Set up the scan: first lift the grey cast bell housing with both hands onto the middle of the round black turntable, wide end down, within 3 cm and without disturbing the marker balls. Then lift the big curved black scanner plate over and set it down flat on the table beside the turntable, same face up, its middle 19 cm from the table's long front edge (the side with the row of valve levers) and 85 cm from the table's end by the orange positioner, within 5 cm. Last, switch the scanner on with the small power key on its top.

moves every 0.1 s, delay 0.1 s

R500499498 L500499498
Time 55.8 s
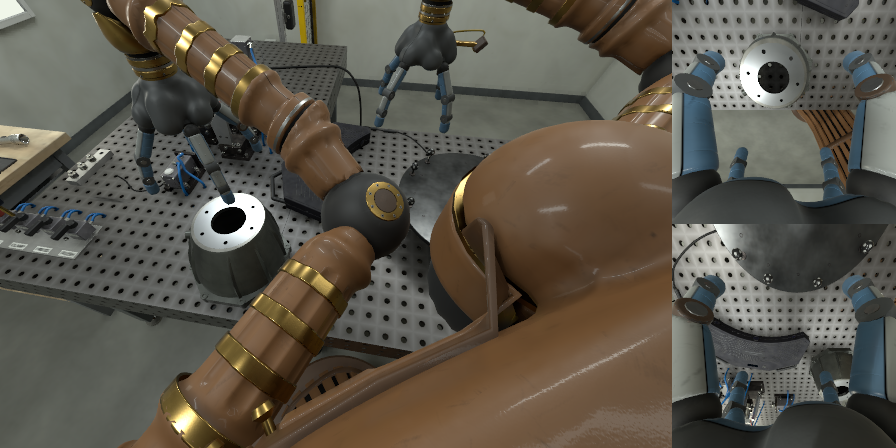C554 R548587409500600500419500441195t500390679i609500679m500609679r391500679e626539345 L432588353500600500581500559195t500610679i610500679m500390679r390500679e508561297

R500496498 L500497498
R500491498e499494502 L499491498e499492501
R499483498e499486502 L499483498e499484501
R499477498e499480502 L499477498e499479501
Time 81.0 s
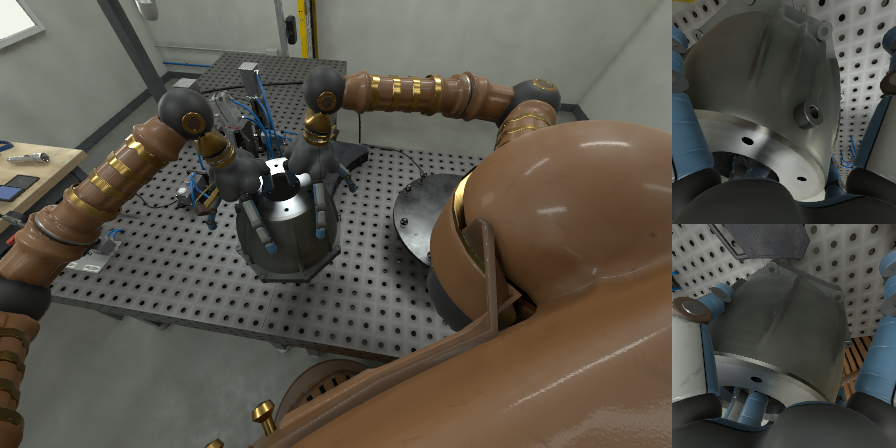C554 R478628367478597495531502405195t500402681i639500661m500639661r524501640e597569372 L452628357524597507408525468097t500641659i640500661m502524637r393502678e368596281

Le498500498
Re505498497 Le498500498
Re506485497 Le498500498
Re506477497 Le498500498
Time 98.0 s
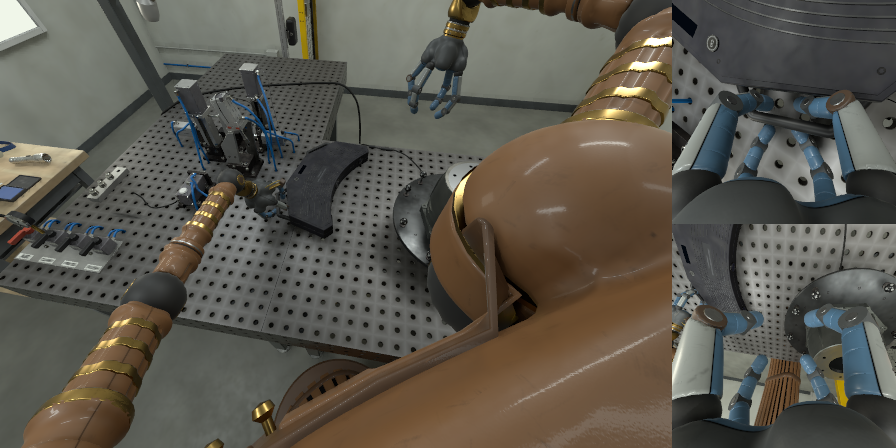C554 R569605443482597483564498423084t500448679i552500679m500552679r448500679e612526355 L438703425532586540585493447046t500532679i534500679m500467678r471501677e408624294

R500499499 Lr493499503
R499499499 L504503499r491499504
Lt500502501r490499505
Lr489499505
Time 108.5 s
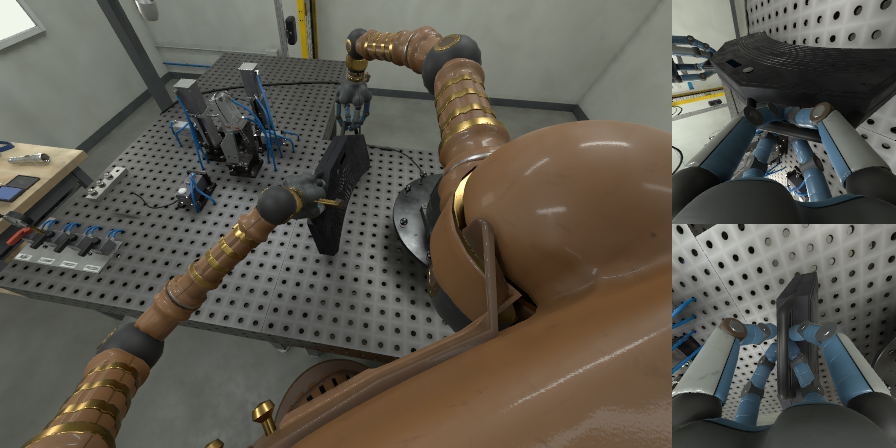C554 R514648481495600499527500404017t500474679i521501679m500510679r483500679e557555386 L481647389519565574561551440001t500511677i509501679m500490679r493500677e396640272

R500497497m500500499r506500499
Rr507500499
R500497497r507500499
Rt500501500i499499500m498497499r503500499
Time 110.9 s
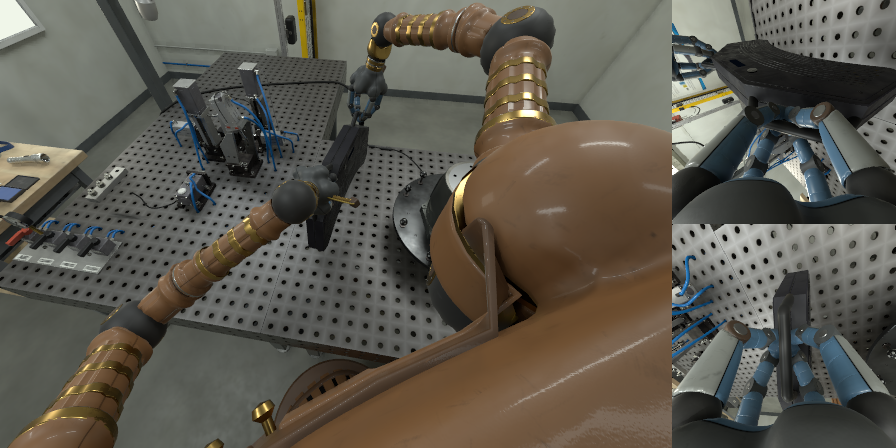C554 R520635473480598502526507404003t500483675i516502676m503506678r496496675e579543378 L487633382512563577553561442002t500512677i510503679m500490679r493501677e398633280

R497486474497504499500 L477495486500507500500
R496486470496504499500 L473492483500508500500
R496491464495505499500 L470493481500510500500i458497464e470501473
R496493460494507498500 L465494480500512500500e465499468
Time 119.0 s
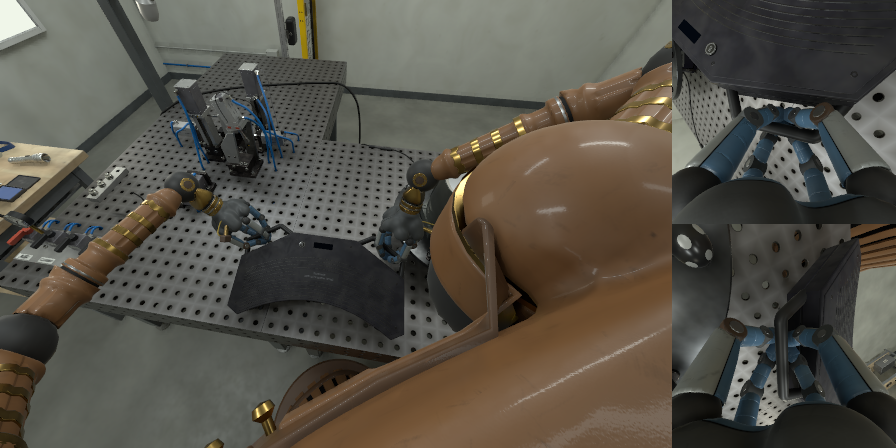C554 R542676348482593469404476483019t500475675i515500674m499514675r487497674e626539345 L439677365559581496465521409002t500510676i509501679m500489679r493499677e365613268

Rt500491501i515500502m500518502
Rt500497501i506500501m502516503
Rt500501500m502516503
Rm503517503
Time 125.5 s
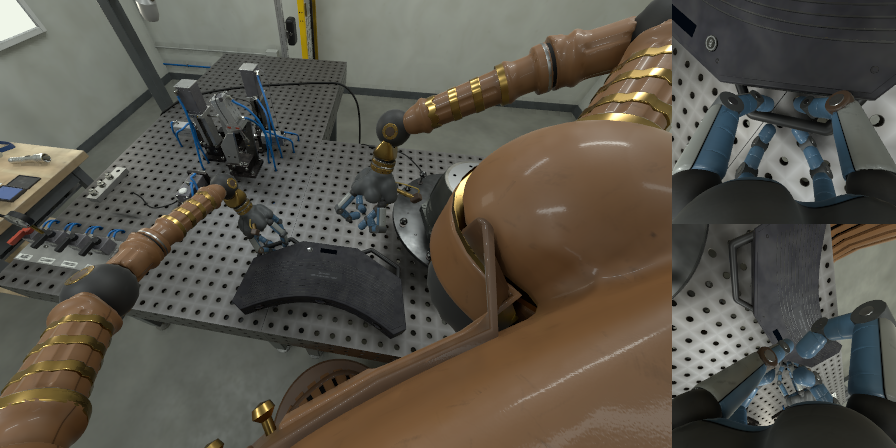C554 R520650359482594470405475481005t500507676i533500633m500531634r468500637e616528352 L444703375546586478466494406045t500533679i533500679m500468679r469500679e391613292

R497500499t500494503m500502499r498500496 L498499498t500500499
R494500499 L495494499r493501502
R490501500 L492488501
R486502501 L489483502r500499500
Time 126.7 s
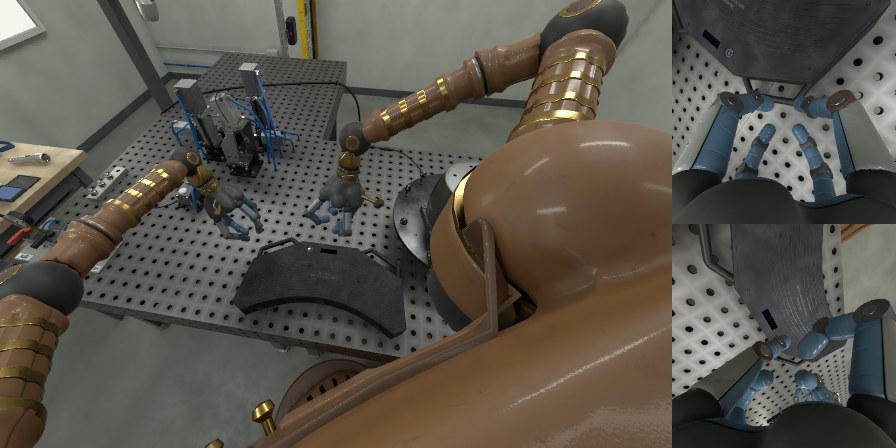C554 R497662363482593469405476481015t500500679i534500632m500534632r466500632e598538370 L425675372546586477467493406045t500533679i533500679m500468679r467500679e376601287

R477519504 L480476477
R479516502e478521514 L482478480
R481514501 L485481482
R482512501 L487483484
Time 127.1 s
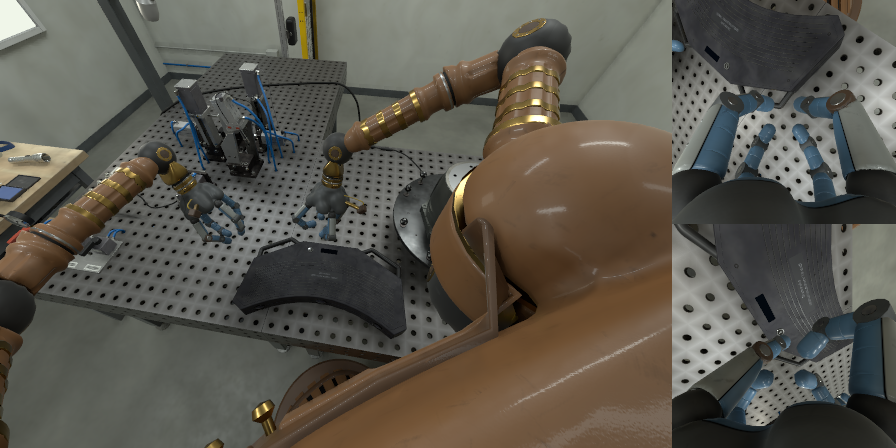C554 R487670365482593469405476481015t500500679i534500632m500534632r466500632e588546377 L416665363546586477467493406045t500533679i533500679m500468679r467500679e364597277

R485509500 L489486486
R489506500 L491489489
R492505500 L493490491
R492504500 L493491493e497493499
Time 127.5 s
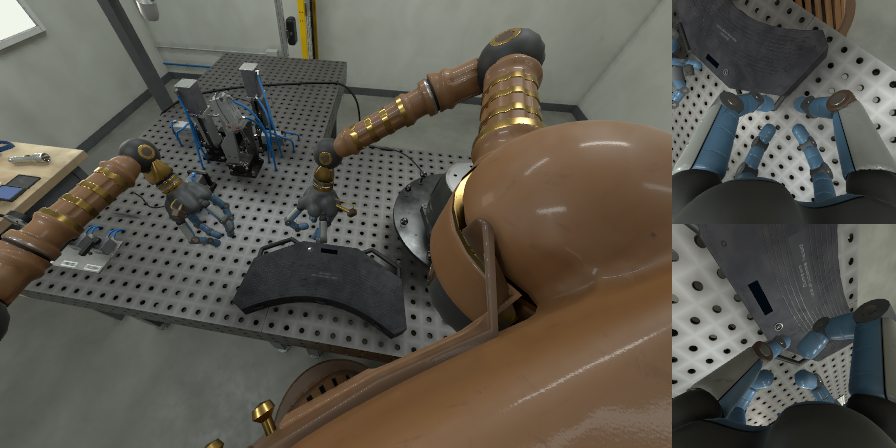C554 R481674366482593469405476481015t500500679i534500632m500534632r466500632e581551381 L412660358546586477467492406045t500533679i533500679m500468679r467500679e359596272

R494503500500500500500 L495494495
L498497497
hold
L500499498
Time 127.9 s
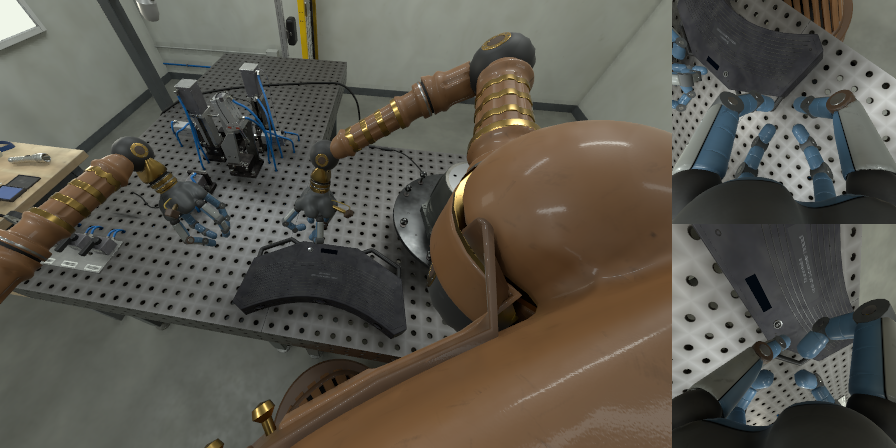C554 R479676367482593469405476481015t500500679i534500632m500534632r466500632e579553382 L410658357546586477467492406045t500533679i533500679m500468679r467500679e357594270

hold
R498506495
R496518491
R496523492501500500500
R499519496
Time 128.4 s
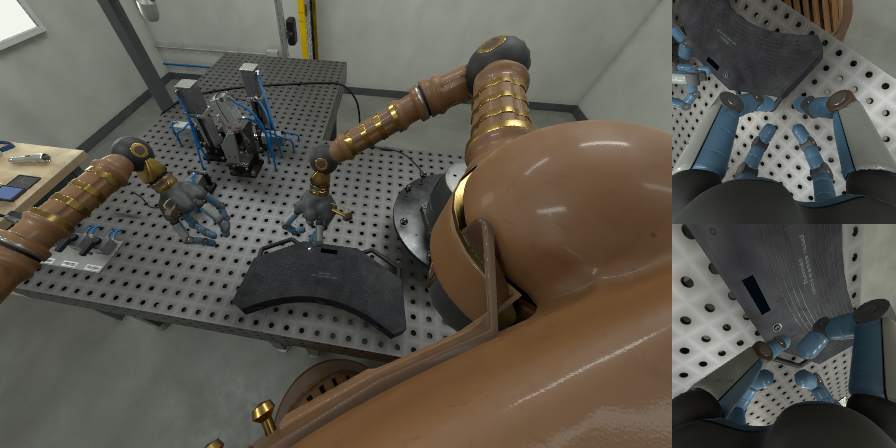C554 R478680365482593469405476481015t500500679i534500632m500534632r466500632e577555383 L410658357546586477467492406045t500533679i533500679m500468679r467500679e357594271

R501515499
R500511499
R500508498
R500506498
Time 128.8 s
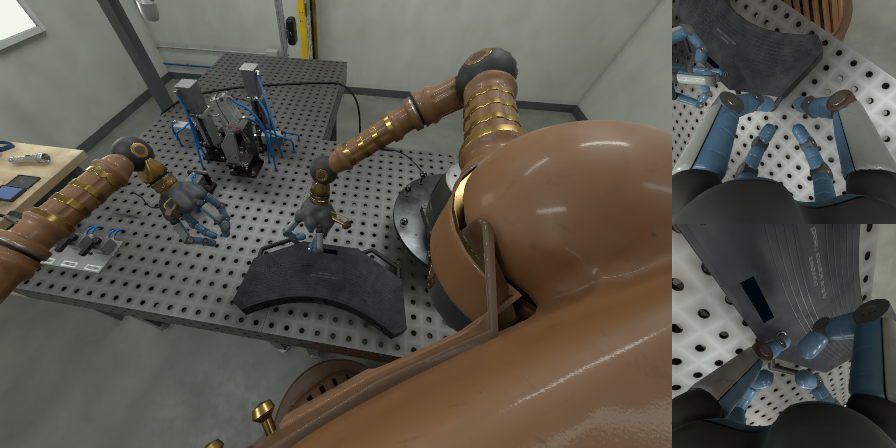C554 R478687365482594469405476481015t500500679i534500632m500534632r466500632e575559383 L410658357546586476467492406045t500533679i533500679m500468679r467500679e357594270

R499505499
R499505499
R500504499
hold
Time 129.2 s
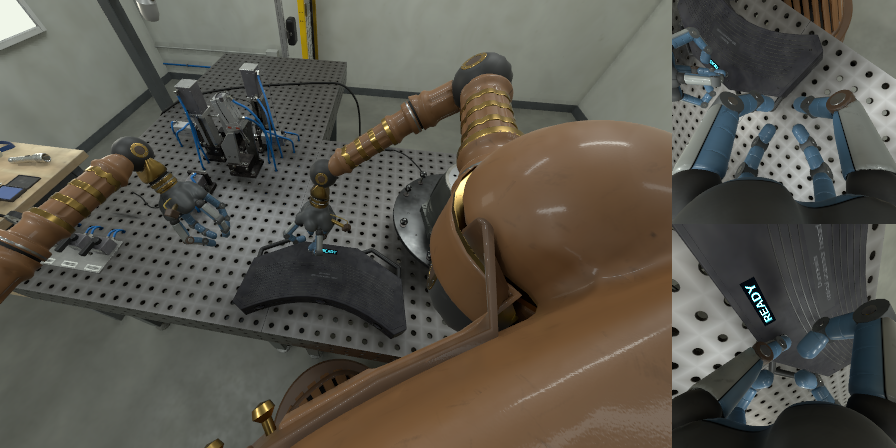C554 R478690365482594470405476481012t500502677i534500632m500534632r466500632e574561384 L410658357546586477467492406045t500533679i533500679m500468679r467500679e357594270

Rt500496502
Rt500494503
hold
Rt500493504
hold
R499496499t500493504
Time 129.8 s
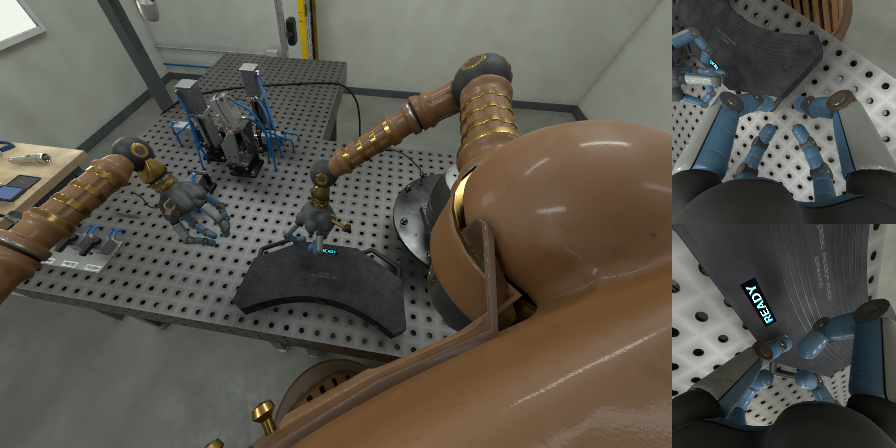C554 R478690365482594470405476481012t500503677i534500632m500534632r466500632e574561384 L410658357546586476467492406045t500533679i533500679m500468679r467500679e357594271

R499487498t500492505
R499477499t500494503e506491498
R499469499t500499500e508487497
R502464501t500504498e509480496
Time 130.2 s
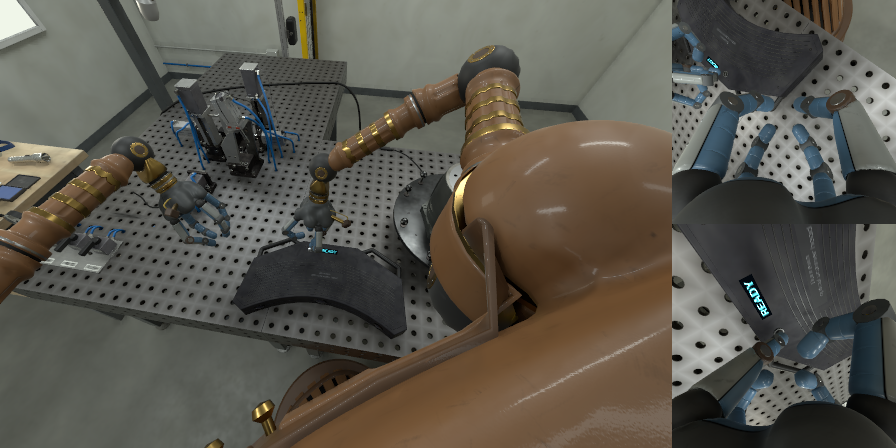C554 R478683364482594470405476481019t500495681i534500632m500534632r466500632e576558383 L410658357546586476467492406045t500533679i533500679m500468679r467500679e358594270

R505459504500500501500t500504498e510476494
R509460508e516478491
R512462510499500500500
R513466511
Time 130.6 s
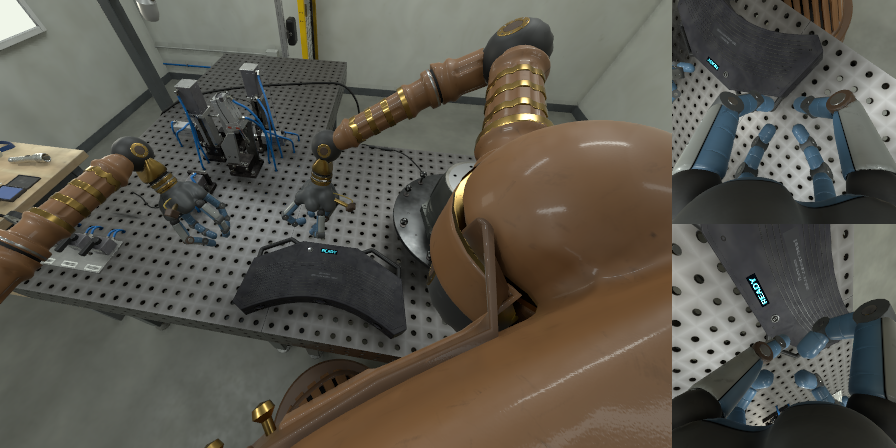C554 R481666368481594470405475481015t500499679i534500632m500534632r466500632e582546380 L410657357546586476467492406045t500533679i533500679m500468679r467500679e357593271

R511470512
R510474510
R509477507
R507481505
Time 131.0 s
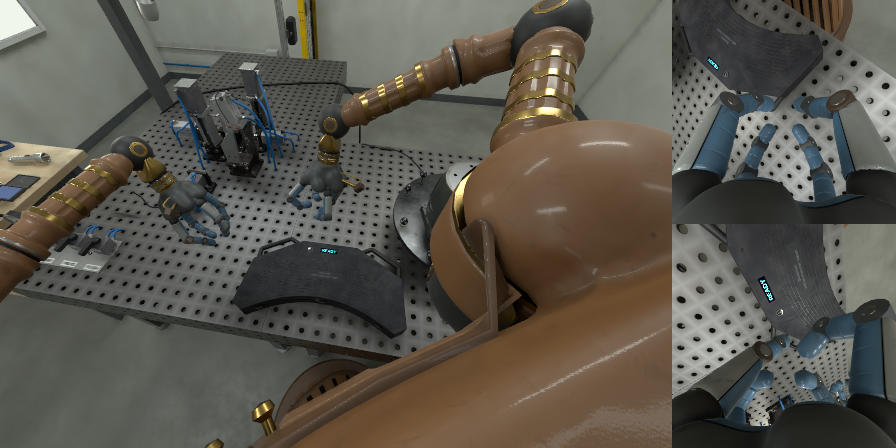C554 R485653373481594470405475481015t500499679i534500632m500534632r466500632e588538375 L410657357546586476467492406045t500533679i533500679m500468679r467500679e357594270

R506484504
R504489503
hold
hold
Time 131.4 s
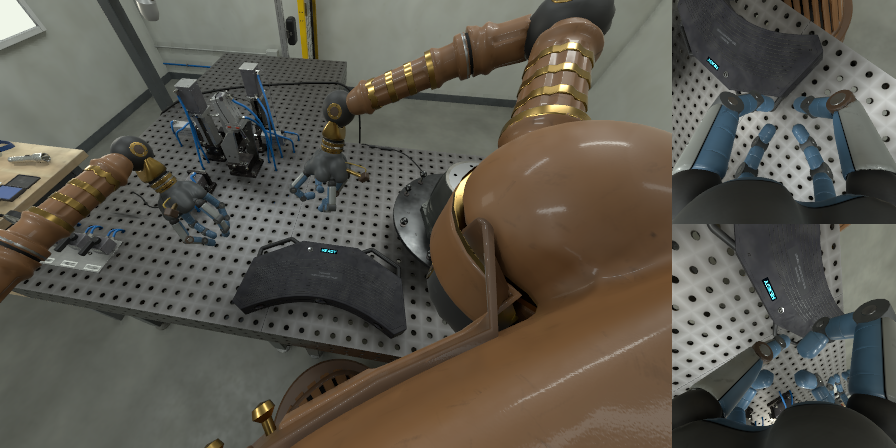C554 R488647375481593470405475481015t500499679i534500632m500534632r466500632e592534373 L410657357546586476467492406045t500533679i533500679m500468679r467500679e357594270

hold
hold
hold
hold
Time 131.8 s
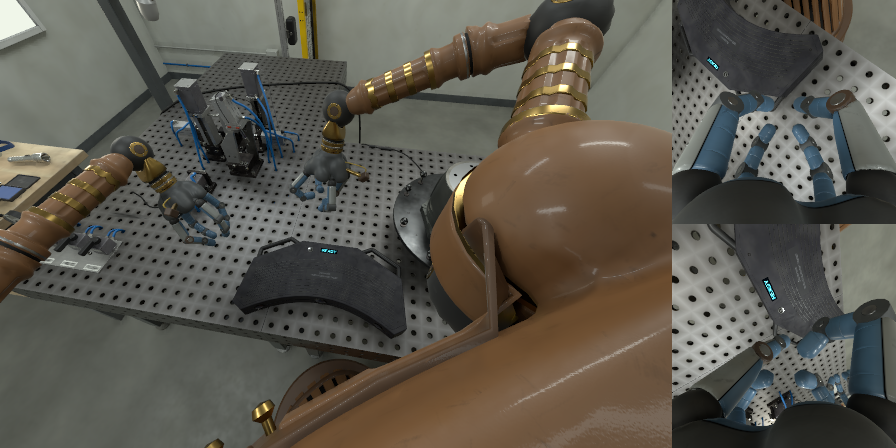C554 R488647375481593469405475481015t500499679i534500632m500534632r466500632e592534372 L410657357546586476467492406045t500533679i533500679m500468679r467500679e357594270

hold
hold
hold
hold
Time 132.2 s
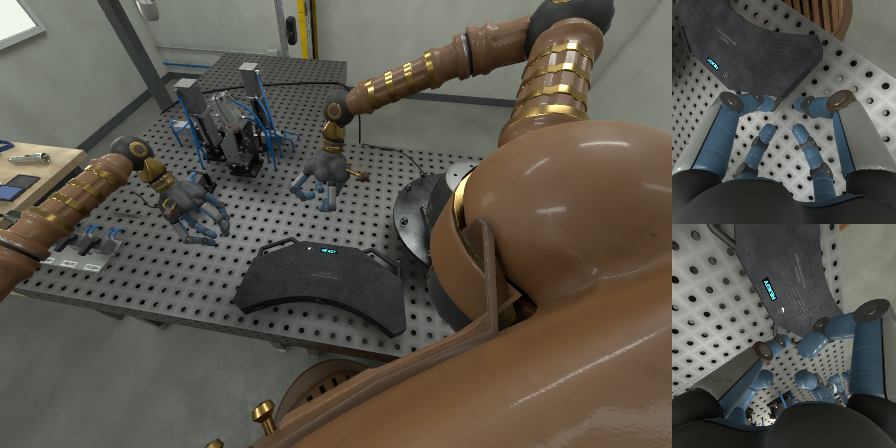C554 R488647375481593469405475481015t500499679i534500632m500534632r466500632e592534373 L410657357546586476467492406045t500533679i533500679m500468679r467500679e357594270

done
